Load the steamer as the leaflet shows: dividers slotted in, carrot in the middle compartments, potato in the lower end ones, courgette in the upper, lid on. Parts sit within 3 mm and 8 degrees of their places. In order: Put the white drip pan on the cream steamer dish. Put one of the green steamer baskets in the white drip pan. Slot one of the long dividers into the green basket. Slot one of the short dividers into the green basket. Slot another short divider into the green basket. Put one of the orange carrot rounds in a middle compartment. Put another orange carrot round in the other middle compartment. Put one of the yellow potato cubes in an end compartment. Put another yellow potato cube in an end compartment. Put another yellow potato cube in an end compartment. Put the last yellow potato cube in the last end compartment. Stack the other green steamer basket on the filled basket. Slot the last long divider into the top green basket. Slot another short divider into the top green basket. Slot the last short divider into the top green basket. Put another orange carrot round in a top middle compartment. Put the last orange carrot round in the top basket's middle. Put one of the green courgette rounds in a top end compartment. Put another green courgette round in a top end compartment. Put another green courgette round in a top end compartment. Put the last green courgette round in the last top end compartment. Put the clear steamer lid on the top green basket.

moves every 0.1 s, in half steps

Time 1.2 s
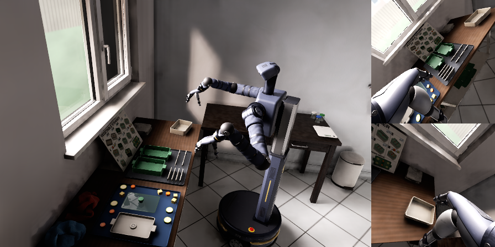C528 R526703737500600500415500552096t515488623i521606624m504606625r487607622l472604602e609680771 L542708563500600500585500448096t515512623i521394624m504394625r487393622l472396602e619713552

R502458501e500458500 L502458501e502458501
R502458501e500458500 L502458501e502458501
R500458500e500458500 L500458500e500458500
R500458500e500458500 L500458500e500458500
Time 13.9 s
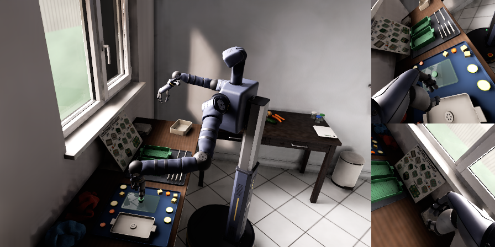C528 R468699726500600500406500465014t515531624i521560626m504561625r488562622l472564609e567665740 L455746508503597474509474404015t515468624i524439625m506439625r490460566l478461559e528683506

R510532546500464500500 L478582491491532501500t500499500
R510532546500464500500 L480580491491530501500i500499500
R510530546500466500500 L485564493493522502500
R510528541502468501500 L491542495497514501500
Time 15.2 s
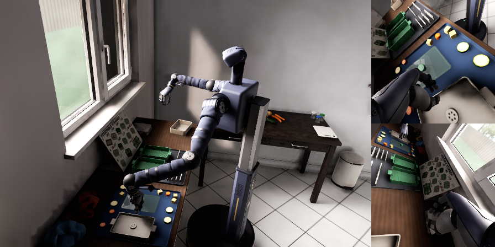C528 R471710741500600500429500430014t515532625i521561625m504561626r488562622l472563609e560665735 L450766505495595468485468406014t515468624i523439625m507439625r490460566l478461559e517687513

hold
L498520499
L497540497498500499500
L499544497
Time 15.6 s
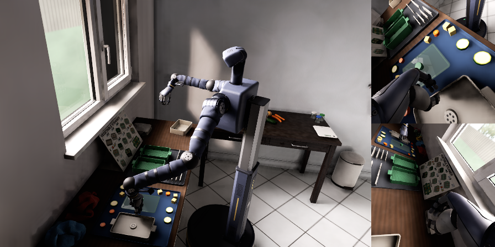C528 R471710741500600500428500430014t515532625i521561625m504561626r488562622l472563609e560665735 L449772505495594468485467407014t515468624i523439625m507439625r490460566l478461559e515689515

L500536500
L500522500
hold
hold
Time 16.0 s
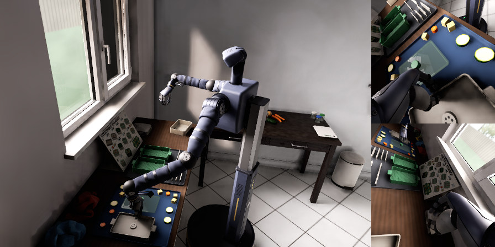C528 R471710741500600500428500430014t515532625i521561625m504561626r488562622l472563609e560665735 L449776505495594467485467407014t515468624i523439625m507439625r490460566l478461559e513691518

hold
Lt500496500i500503500m500505500
Lt500495500i500504500
Lt500495500m500506500
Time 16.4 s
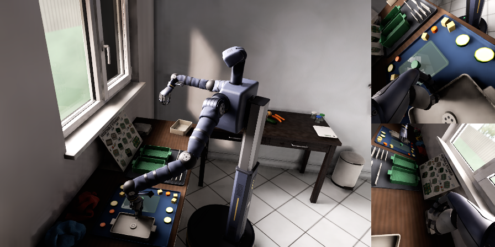C528 R471710741500600500428500430014t515532625i521561625m504561626r488562622l472563609e560665735 L449776505495594467485467407008t515465624i523441625m507442626r490460566l478461559e513691518

Lt500495500i500504500m500506500
Lt500495500i500504500m500506500
Lt499500500i500504500m500501499
Lt500500499i500505500
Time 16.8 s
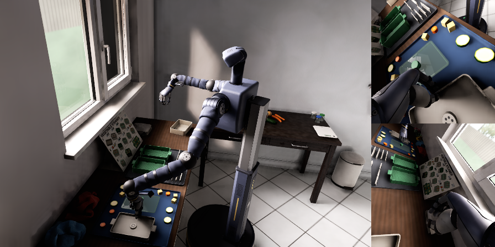C528 R471710741500600500428500430014t515532625i521561625m504561626r488562622l472563609e560665735 L449776505495594467485467407003t515463625i524445625m507446627r490460566l478461559e513691518

Lt500492497i500502499m499506497
Lt502480493i498506497m499511496r500500498l501500498
Lt503470487i497511494m498515493r500500497
Lt504468486i497513494m498516492l501500497
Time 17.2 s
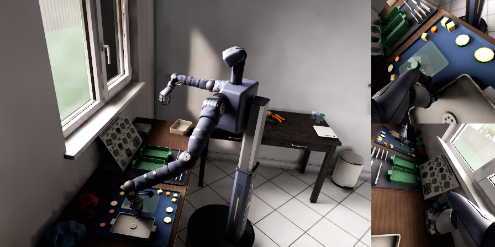C528 R471710741500600500428500430014t515532625i521561625m504561626r488562622l472563609e560665735 L449776505495594467485467407000t514461624i523447625m504447626r490460564l479461558e513691518

Lr500500497
L500500500r500500497l501500497
L502500501500500500500
Lr500500497l500500498
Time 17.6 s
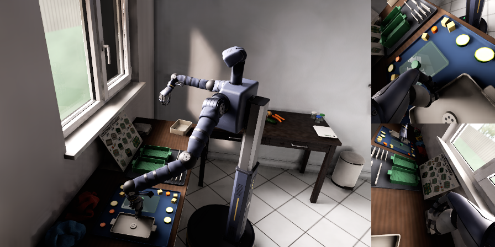C528 R471710741500600500428500430014t515532625i521561625m504561626r488562622l472563609e560665735 L449776505495595468485467407000t516460625i524447625m508447626r491460561l480461555e513691518

Lm497516491l501501499
Lm497511494l501501500
hold
hold
Lm500512494
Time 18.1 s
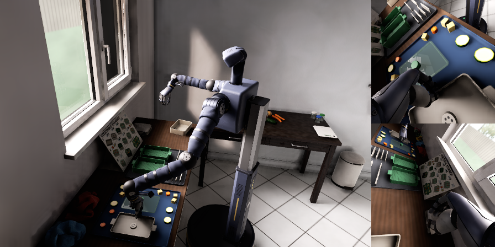C528 R471710741500600500428500430014t515532625i521561625m504561626r488562622l472563609e560665735 L449776505495595468485468407000t515460625i523447625m505447626r491460559l480462554e513691518

hold
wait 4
L501478504
L501458515500498500500
L505448548497490501500
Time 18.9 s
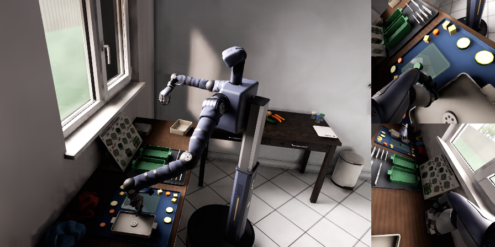C528 R471710741500600500428500430014t515532625i521561625m504561626r488562622l472563609e560665735 L449772506495595468486468406000t515460624i524447625m506446626r491460559l480462554e515690515

L511450582498482499500
L514456597500480500500
L513466599500480500500
L513472601498478499500
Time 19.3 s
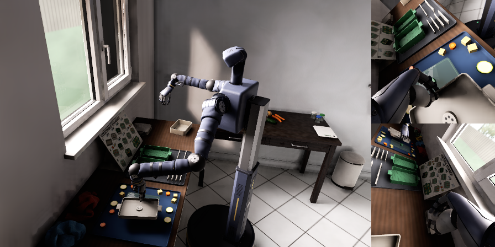C528 R471710741500600500428500430014t515532625i521561625m504561626r488562622l472563609e560665735 L452763526500594467499467406000t515460625i524446625m506446626r491460559l480462554e524690512

L512476603498478499500
L516480604500478500500
L518482605500478500500
L517488607500478500500
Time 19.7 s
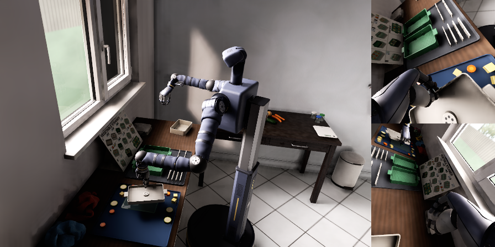C528 R471710741500600500428500430014t515532625i521561625m504561626r488562622l472563609e560665735 L456758549506594467515466407000t515460625i524446625m506446626r491460559l480462554e525694514

L513490608500478500500
L515492606500478500500
L517492602498478499500
L518492605498478499500
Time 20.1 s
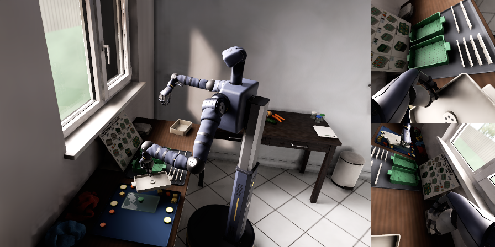C528 R471710741500600500428500430014t515532625i521561625m504561626r488562622l472563609e560665735 L459757572511594468530466411000t515460625i524446625m506446626r491460559l480462554e523700521

L515492606500478500500
L516492604500478500500e485546565
L516490604500478500500
L516492604500478500500
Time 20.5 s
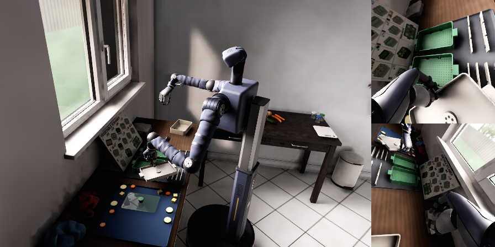C528 R471710741500600500428500430014t515532625i521561625m504561626r488562622l472563609e560665735 L463755596516594470544466417000t515460625i524446625m506446626r491460559l480462554e519710534

L515492606498478499500
L515492606498480499500
L515492608500480500500
L517490607500478500500
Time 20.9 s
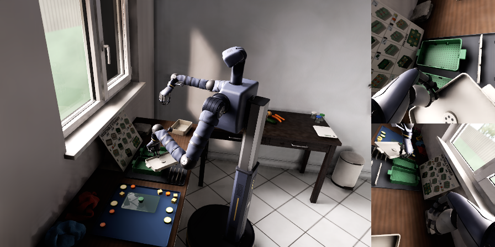C528 R471710741500600500428500430014t515532625i521561625m504561626r488562622l472563609e560665735 L466754619521594472557465426000t515460625i524447625m506446626r491460559l480462554e515717553

L518488605498478499500
L518490603499478497500
L518492603501478498500
L518494603500478500500e494500587
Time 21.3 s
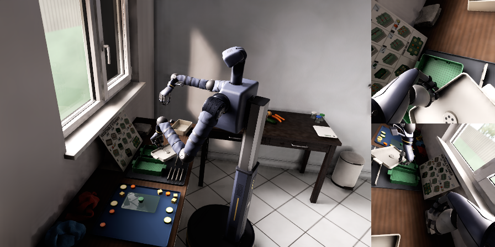C528 R471710741500600500428500430014t515532625i521561625m504561626r488562622l472563609e560665735 L470752643527593476569464437000t515460625i524446625m506446626r491460559l480462554e514720573

L520492604500480500500e474486573
L518490605500480500500e455472567
L511492605500478500500e449464570
L510492602501478498500e454458575
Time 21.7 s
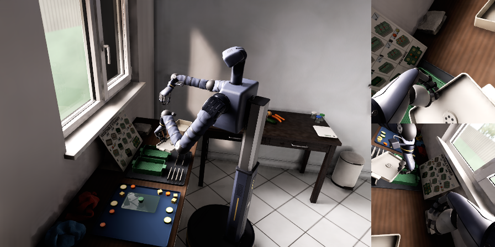C528 R471710741500600500428500430014t515532625i521561625m504561626r488562622l472563609e560665735 L473751666530593480578464449000t515460625i524447625m506446626r491460559l480462554e506715589

L513492601501478498500e471460581
L517492602500478500500e494464593
L520494604500478500500e504460596
L521492602501478498500e493446590
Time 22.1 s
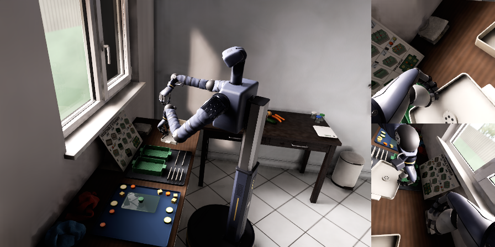C528 R471710741500600500428500430014t515532625i521561625m504561626r488562622l472563609e560665735 L476750686533593485585464461000t515460625i524447625m506446626r491460559l480462554e503706609

L515492594501480498500e487434584
L509492575500484500500e493440571
L505494554500488500500e501452553
L504496527e501474528
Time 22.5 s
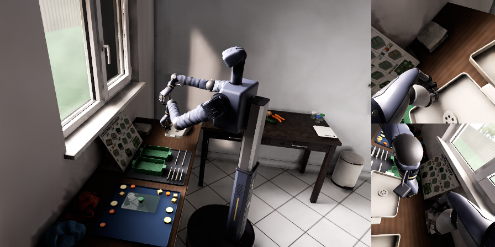C528 R471710741500600500428500430014t515532625i521561625m504561626r488562622l472563609e560665735 L479749706535593489589463474000t515460625i524446625m506446626r491460559l480462554e501693625

L502496507
hold
hold
B500500499
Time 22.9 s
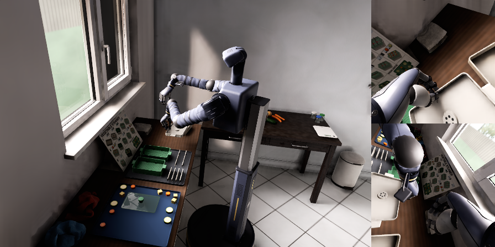C528 R471710741500600500428500430014t515532625i521561625m504561626r488562622l472563609e560665735 L479748707535593490589464474000t515460625i524446625m506446626r491460559l480462554e501692626

B500500495
L500498500 B500500487
B500500476
R504498501 B500500466
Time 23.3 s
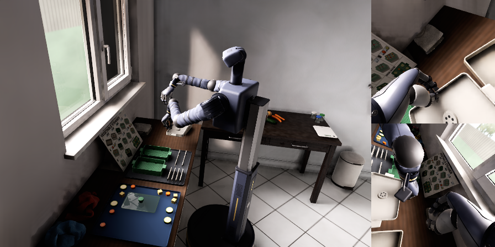C528 R476710745500600500426500433014t515532625i521561625m504561626r488562622l472563609e564665736 L483749711535593489588463471000t515460625i524446625m506446626r491460559l480462554e502692630

L503498503 B500500458
R503500503 B500500451
R504500501 B500500443
L502498501 B500500437
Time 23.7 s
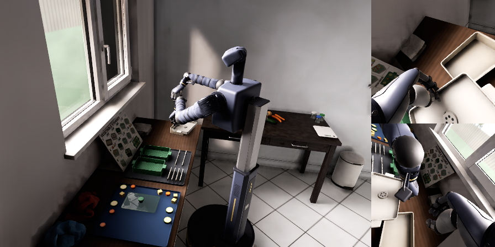C528 R493710759500600500418500443014t515532625i521561625m504561626r488562622l472563609e583665739 L496749725533593484584463460000t516460625i524446625m506446626r491460559l480462554e505692643

B500500432
B500500427
B500500423
R502498501 B500500421
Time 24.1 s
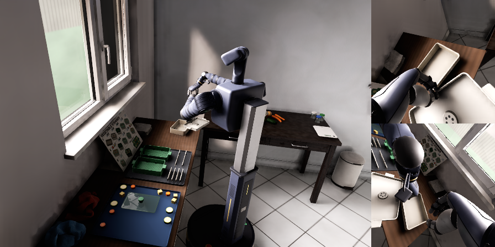C528 R532710779500600500407500464014t515532625i521561625m504561626r488562622l472563609e611665738 L526749745528593477572463441000t516460625i524446625m506446626r491460559l480462554e514692661

B500500421
R501498498 L501496498501500498500 B500500421
B500500422
B500500424
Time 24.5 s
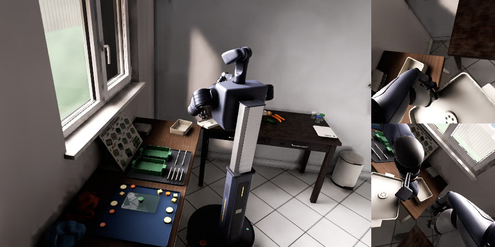C528 R568710788500600500401500485014t515532625i521561625m504561626r488562622l472563609e640665729 L555748756523593471557463427000t516460625i524446625m506446626r491460559l480462554e527692679

B500500428
B500500433
B500500439
B500500446
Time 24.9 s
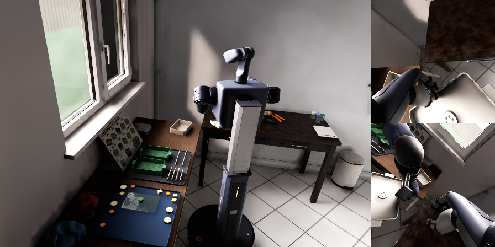C528 R610710788500600500400500509014t515532625i521561625m504561626r488562622l472563609e663665717 L590748760515593467539463415000t516460625i524446625m506446626r491460559l480462554e542692690

R496500499 L496498499 B500500454
B500500462
R496498499 B500500470
R496498499 B500500480
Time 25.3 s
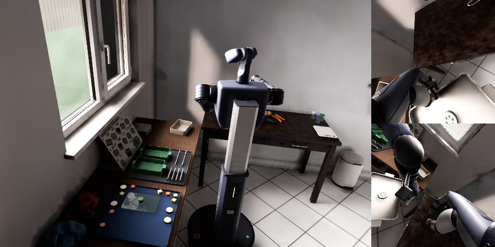C528 R631710785500600500402500521014t515532625i521561625m504561626r488562622l472563609e675665707 L608748759511593465528463411000t516460625i524446625m506446626r491460559l480462554e552692696

B500500490
R496500501 L496498501 B503500497
B512500500
L497500501 B524500501
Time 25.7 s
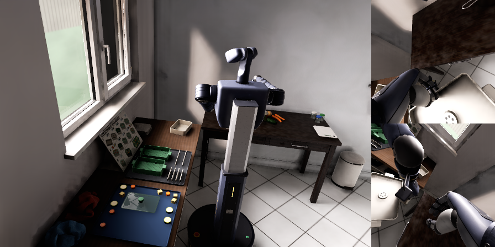C528 R634710785500600500403500523014t515532625i521561625m504561626r488562622l472563609e676665708 L610748760511593465526464411000t516460625i524446625m506446626r491460559l480462554e553692699

B535500500
B545500500
B552500500
B556500500
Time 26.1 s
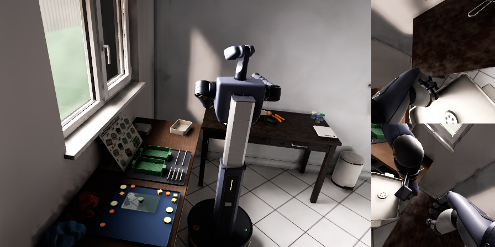C528 R634710805500600500403500523014t515532625i521561625m504561626r488562622l472563609e676665727 L610748780511593465526464411000t516460625i524446625m506446626r491460559l480462554e553692717

B556500500
B554500500
B549500500
B541500500
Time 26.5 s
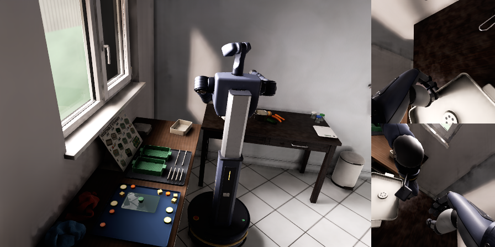C528 R634711829500600500403500523014t515532625i521561625m504561626r488562622l472563609e677665750 L610749804511593465526463411000t516460625i524446625m506446626r491460559l480462554e553692741

B531500500
B520500500
B508500501
B501500506
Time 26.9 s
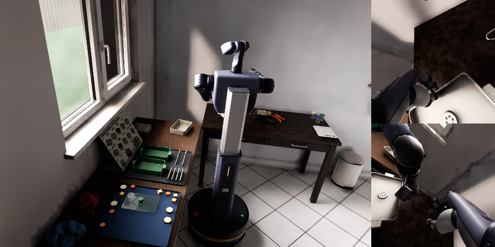C528 R634711839500600499403500523014t515532625i521561625m504561626r488562622l472563609e676665760 L610749814511593465526463411000t516460625i524446625m506446626r491460559l480462554e553692751

B499500515
B499500526
R494502504 L495502503 B499500536
L494502504498498499500 B500500545
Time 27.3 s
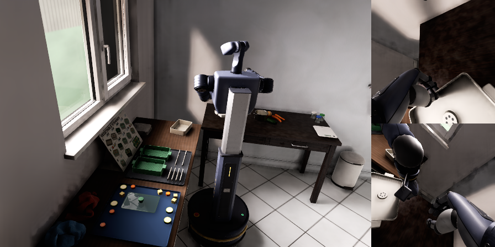C528 R622710840500600500401500516014t515532625i521561625m504561626r488562622l472563609e670665765 L600748813513593466533464413000t516460625i524446625m506446626r491460559l480462554e547692747

B500500554
R497498497 L496496499 B500500561
B500500566
R497498497 B500500571
